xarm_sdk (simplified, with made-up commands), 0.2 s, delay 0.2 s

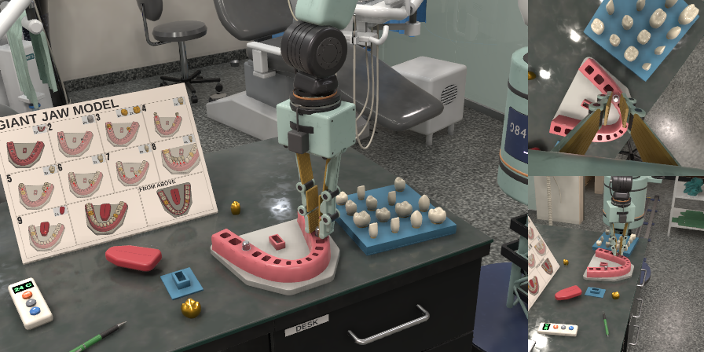R 749 95 75, 0 0 -100, -39 92 0, 21. Base. Camera 1235 996 689, -35 -83 -45, -91 42 -6
arm.set_servo_cartesian([749.1, 95.1, 74.7, 179.9, -0.2, -156.8])
arm.set_gripper_position(100)
base.move(0.0, 0.0, 0.0)

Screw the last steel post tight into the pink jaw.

arm.set_servo_cartesian([749.3, 95.3, 74.8, 179.9, -0.2, -123.4])
base.move(0.1, 0.0, 0.0)
